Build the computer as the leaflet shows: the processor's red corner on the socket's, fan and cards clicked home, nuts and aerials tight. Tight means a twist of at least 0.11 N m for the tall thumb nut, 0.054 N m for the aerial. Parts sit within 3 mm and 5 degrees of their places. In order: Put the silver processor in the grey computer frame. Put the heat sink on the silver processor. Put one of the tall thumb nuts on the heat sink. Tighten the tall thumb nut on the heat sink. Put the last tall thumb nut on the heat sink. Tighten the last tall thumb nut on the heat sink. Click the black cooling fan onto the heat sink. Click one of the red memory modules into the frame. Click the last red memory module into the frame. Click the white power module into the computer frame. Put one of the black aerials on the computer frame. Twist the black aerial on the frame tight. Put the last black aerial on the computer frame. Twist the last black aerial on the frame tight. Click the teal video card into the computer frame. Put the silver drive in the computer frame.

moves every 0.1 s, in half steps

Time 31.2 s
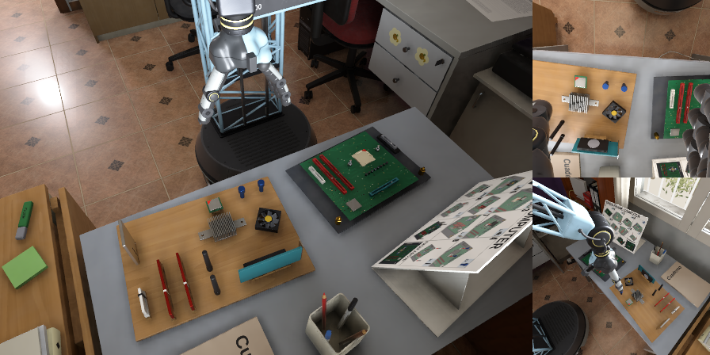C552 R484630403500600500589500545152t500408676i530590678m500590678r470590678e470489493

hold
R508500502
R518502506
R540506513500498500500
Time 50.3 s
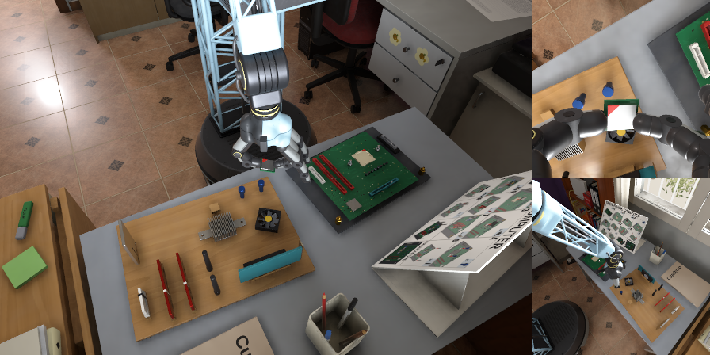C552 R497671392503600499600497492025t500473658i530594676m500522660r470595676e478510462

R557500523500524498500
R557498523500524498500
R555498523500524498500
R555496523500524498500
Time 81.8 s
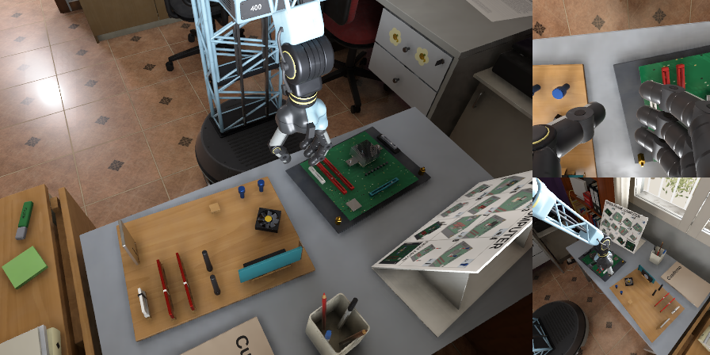C552 R516671402500600500595500530035t500470676i530529678m500528678r470528678e485509463

R460510485500462500500
R460510485500462500500
R462510485500464500500
R462510485500464500500
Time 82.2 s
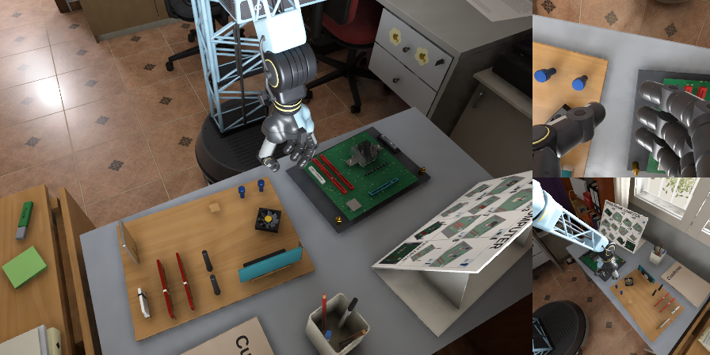C552 R508673399500600500584500555035t500470676i530529678m500528678r470529678e476512461

R460510485500464500500
R460510485500462500500
R460510485500462500500
R462510485498464500500
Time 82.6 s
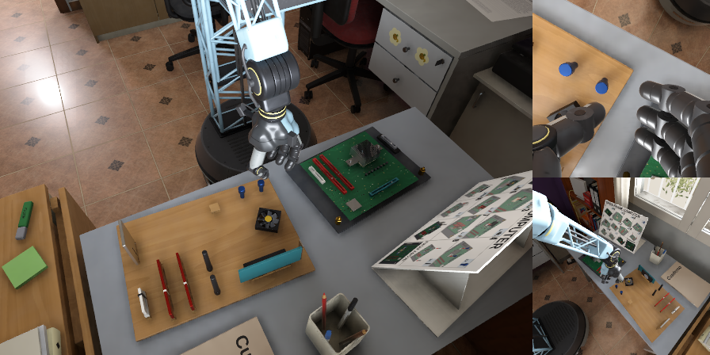C552 R500675396500600501566500575035t500470676i530528678m500528678r470529678e467515459

R464508485498468500500
R474506489500474500500
R482504492500484500500
R492502496500492500500
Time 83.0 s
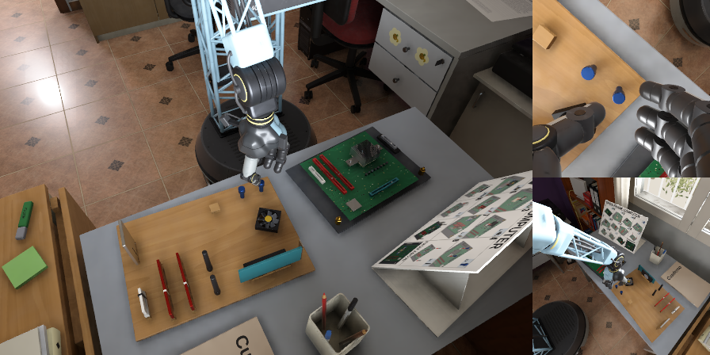C552 R493677393500600500548500588035t500470676i530528678m500528678r470529678e461518458

hold
hold
R500504500t500502500i500498500m500499500r500499500
R500508502t500501500i500499500m500499500r500501500
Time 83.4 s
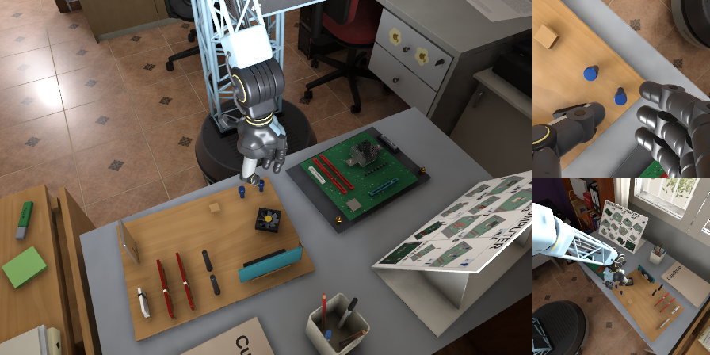C552 R492677393500600500547500588035t500470676i530528678m500528678r470529678e460518458

R498518500t500505499i500497500m500497500r500498500
R498524500t500501500i500498500m500499500r500499500
R500530500t500501500i500499500r500500501
R500530500t500507498i500496499m500497499r500497499
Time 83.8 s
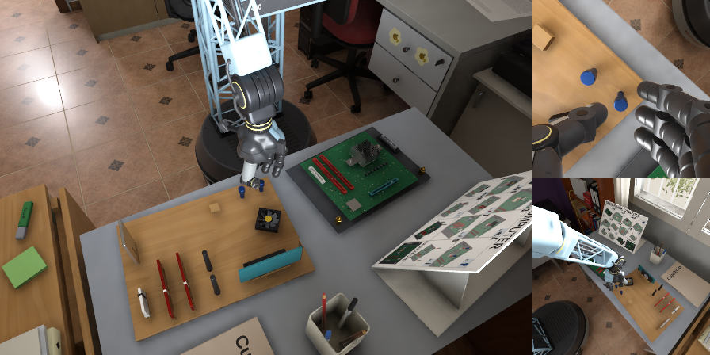C552 R492681393500600500547500588031t500472676i530526678m500526678r470528678e461521456

R500530500t500500501i500499500m500499500r500498500
R498526500t500499500i500501500
R500520500t500497501
R502512500i500501500
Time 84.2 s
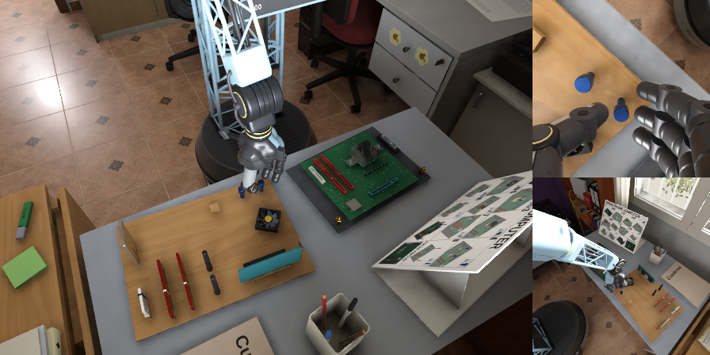C552 R492687393500600500547500588029t500473676i530525678m500526678r470526678e461524453

R502506500
hold
hold
hold
R500502500t500504500i500497500m500497500r500497500
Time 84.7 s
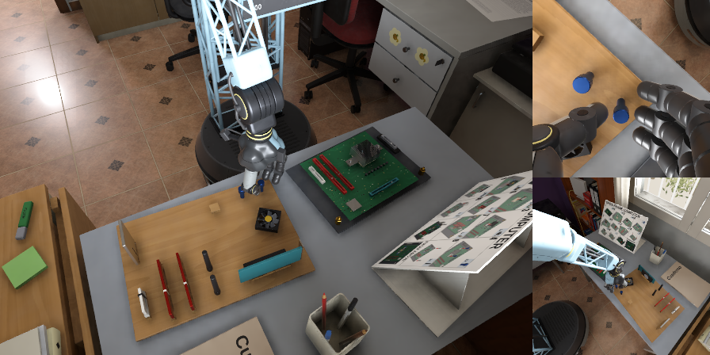C552 R492688393500600500547500588029t500473676i530526678m500526678r470526678e461525452

Rt500507500i500493500m500494500r500494500
R500502500t500510500i500490500m500491500r500491500
Rt500505500i500495500m500495500r500495500
Rt500505500i500495500m500495500r500495500
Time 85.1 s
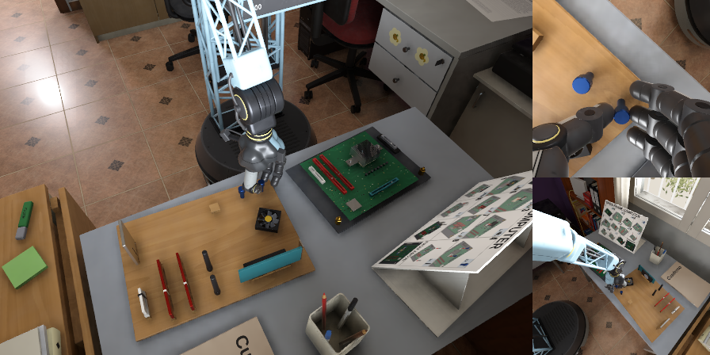C552 R492688392500600500547500588015t500480676i530517678m500519678r470518678e462525452

Rt500502500i500499500m500499500r500499500
Rt500505498i500498499m500497499r500499499
Rt500508497i500497499m500495498r500498499
Rt500509496i500497499m500494498r500497499
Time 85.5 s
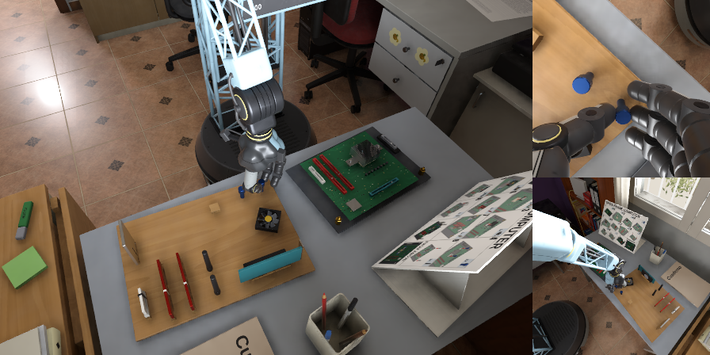C552 R492688392500600500547500588013t500483675i530514677m500520679r470516677e462525452

Ri500496499m500492498r500497499
Rm500491497r500497499
Rt500506498
hold
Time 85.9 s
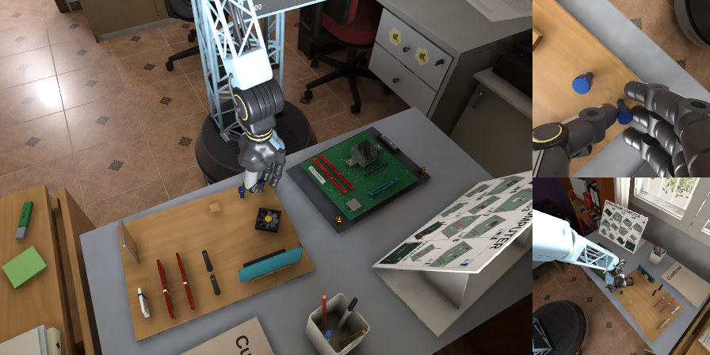C552 R492688392500600500547500588013t500484675i530512677m500520679r470513676e462525452

R502494500
R502488500
R500474500
R500464500
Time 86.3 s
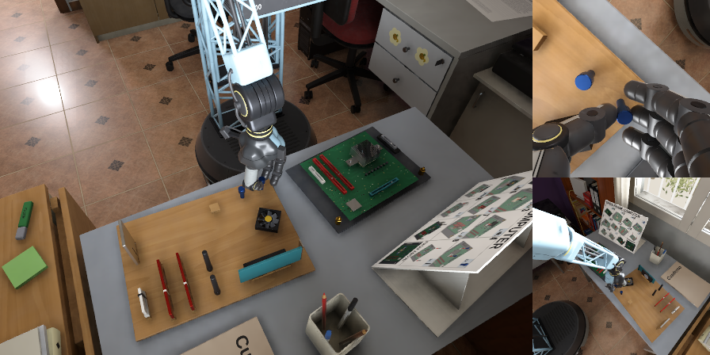C552 R492685392500600500547500588013t500484675i530511677m500520679r470513676e461523453

R500458500
R500460500
R500470498
R500480500
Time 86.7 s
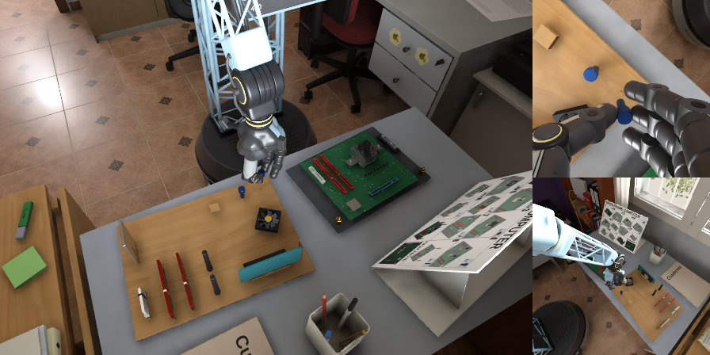C552 R492678392500600500547500588013t500484675i530511677m500520679r470513676e461519458

hold
R500496500m500489496
hold
hold
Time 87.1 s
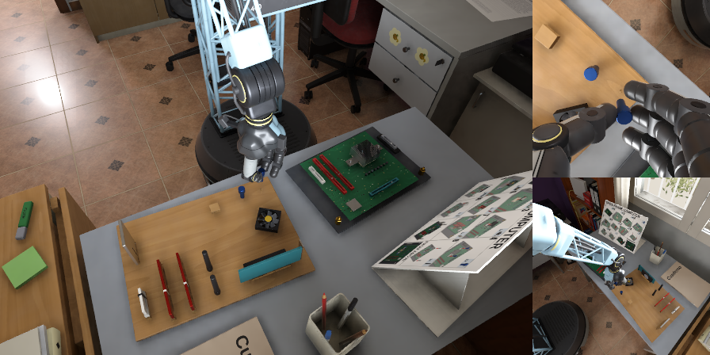C552 R492677392500600500547500588013t500484675i530511677m500520679r470513676e460518458

R508496502500498500500
R518490508500496500500
R536480513500492500500
R548474519500490500500
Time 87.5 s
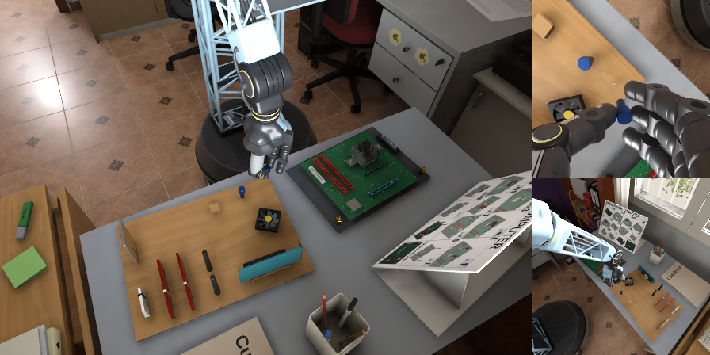C552 R497674394500600500544500590013t500484675i530511677m500520679r470513676e462517459

R557472523500488500500
R561472525500486500500
R565474527502484500500
R567482528504482500500
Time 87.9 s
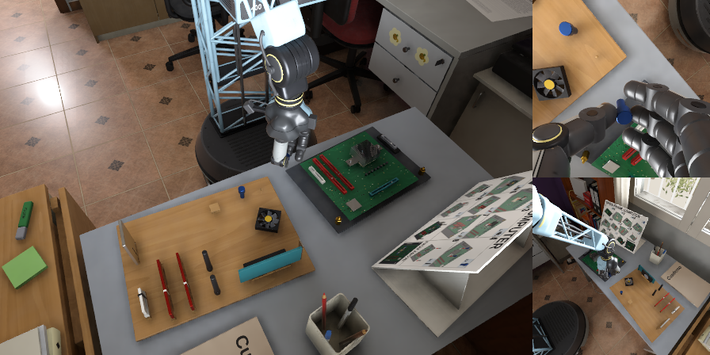C552 R510669399500600501534500594013t500484675i530511677m500520679r470513676e468512462

R569492526504480500500
R571498524504478500500
R571502526506478498500
R571502528506478498500
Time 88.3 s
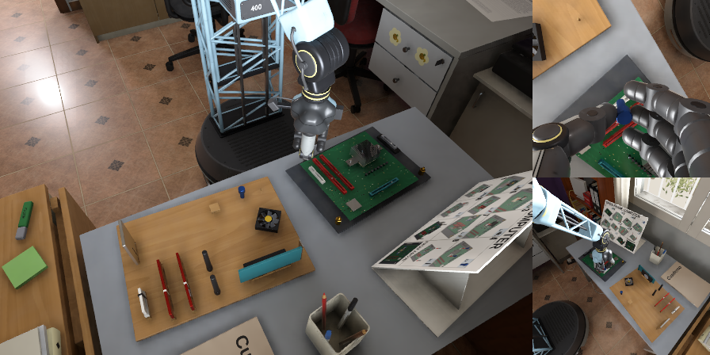C552 R524669404500600504520496598013t500484675i530511677m500520679r470513676e473513460

R569502528504478498500
R573500528504478500500
R571500528506478500500
R571500528506478500500
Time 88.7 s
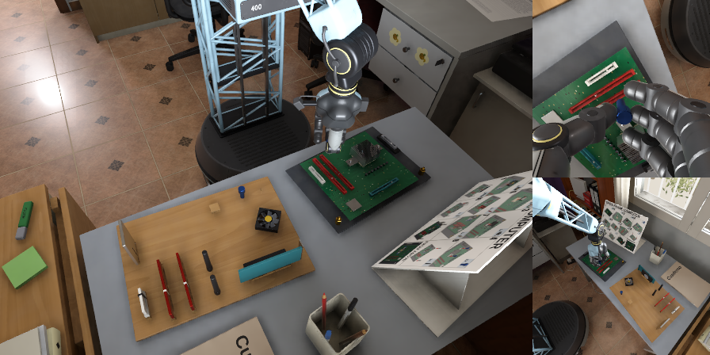C552 R537669409499600506506494600013t500484675i530511677m500520679r470513676e479515458

R569500528504478498500
R571498528504478498500
R569500528504478498500
R571502526506478500500
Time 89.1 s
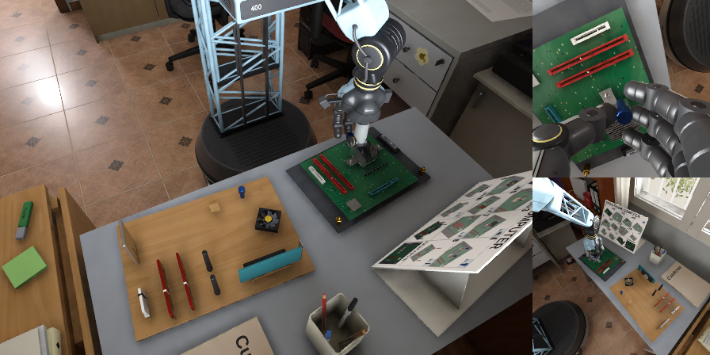C552 R553669416499600510488490599013t500484675i530511677m500520679r470513676e485517455

R571504526504480500500
R571506526504480500500
R567512524504480498500t500505499m500489496
R564518518504482498500
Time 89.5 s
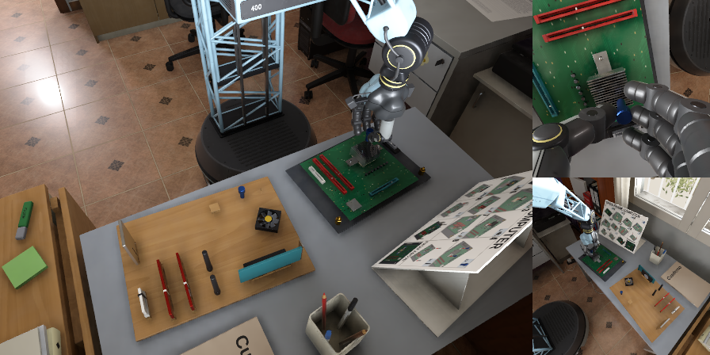C552 R567670421497599512474487596013t500483675i530511677m500519678r470513676e493521451

R556528517
R552534515
R536532511500500500500
R520524506
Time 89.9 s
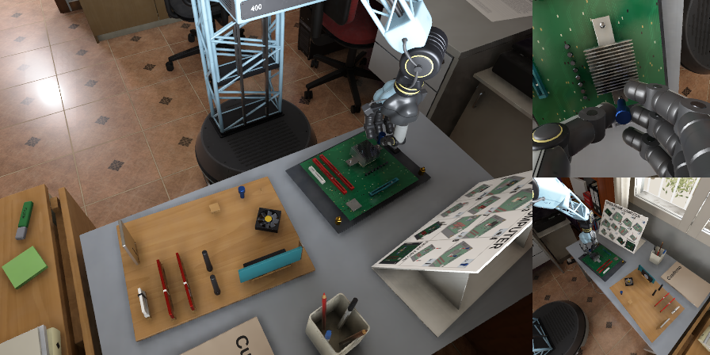C552 R576677423497599513471486595013t500483676i530511677m500519678r470513676e501527448

R508510504
R502502502
hold
hold
R498502502496500498500
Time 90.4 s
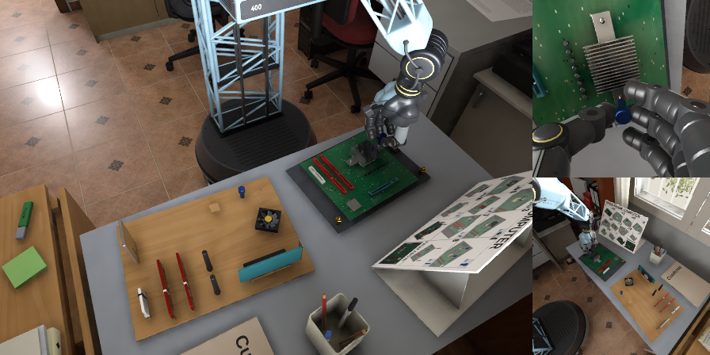C552 R577678424497599513471487595013t500483676i530511677m500519678r470513676e503528447

R498504504494500498500
R498506506492500496500
R498506506492500498500
R498506504494500498500
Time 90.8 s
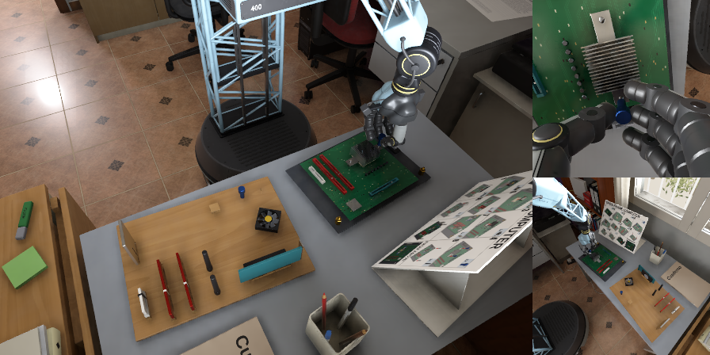C552 R577679424499600508471492595013t500483676i530511677m500519678r470513676e504526449

R500504502
R500504500
R500504500
R500504500
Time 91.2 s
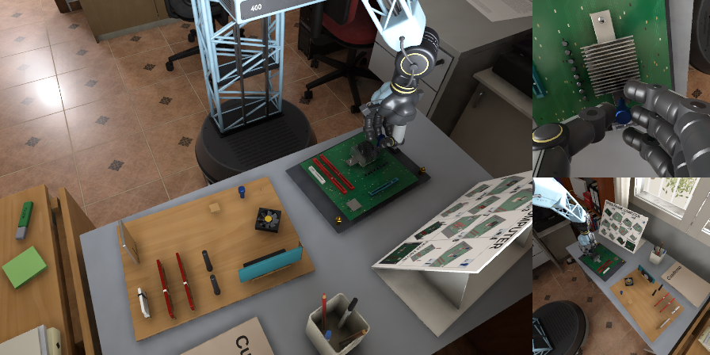C552 R577680425499600507471493595013t500483676i530511677m500519678r470513676e504526449

R500504500
hold
hold
R500500500
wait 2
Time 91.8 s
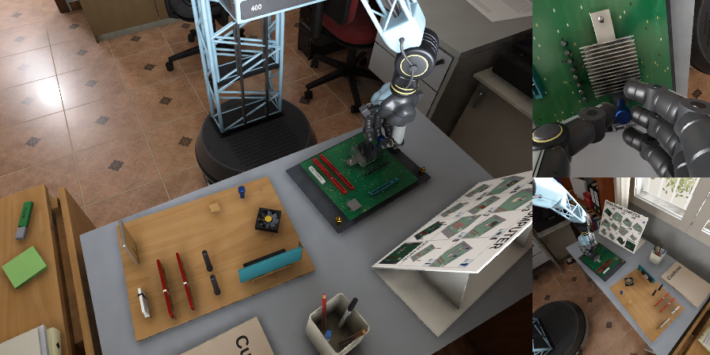C552 R577681425499600507471493595013t500483676i530511677m500519678r470513676e505526449

R500502500
R500504500
R500504500
R500502500
hold
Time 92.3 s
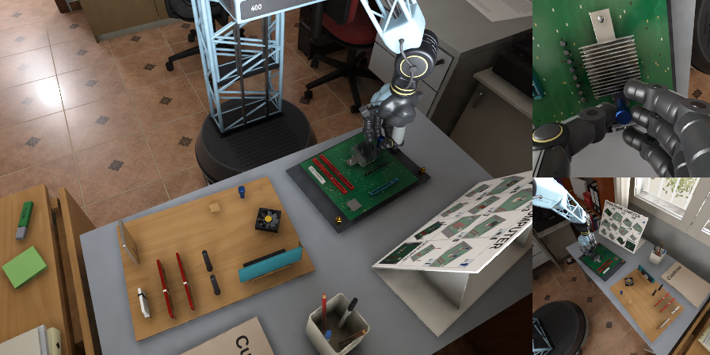C552 R577681425499600507471493595014t500482676i530511677m500520679r470513676e505527449

hold
Rt500503499m500494498
Rt500499500m500499500
Ri500501500m500501500r500501500
Rt500499500
Rt500499500i500502500m500501500r500502500
Rt500499500i500502500m500501500r500502500
Rt500494500i500506501m500505500r500506501
Rt500492500i500510501m500506500r500509501
Ri500511501
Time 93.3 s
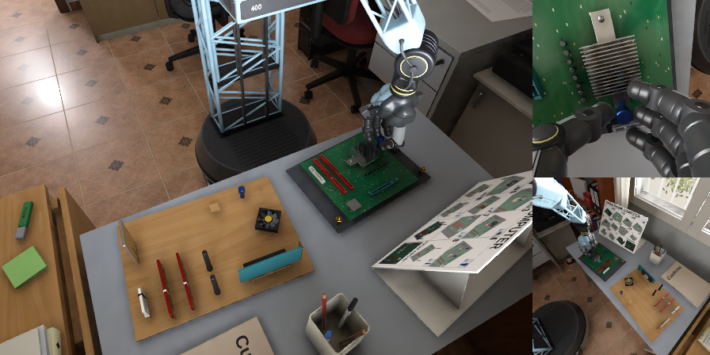C552 R577681425499600507471493595024t500477676i530517677m500525679r470519677e505527449

Ri500510501m500501500r500505501
Ri500508501m500499500
Rm500498500
hold
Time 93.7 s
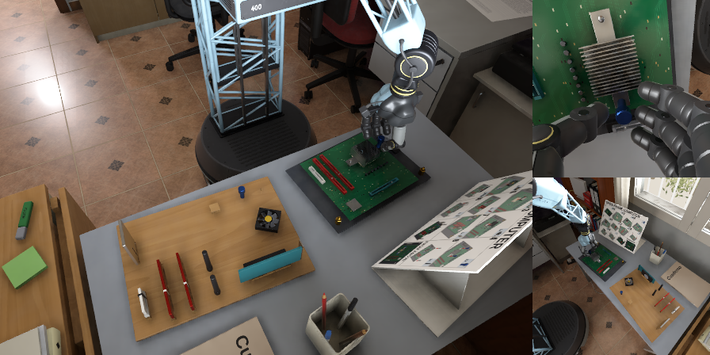C552 R577681425499600507471493595029t500473676i530527678m500526679r470524678e505527449

Ri500499500r500501500
R500500500498498500500i500497500
R500498500496494500500
R500496502494486498500i500498500
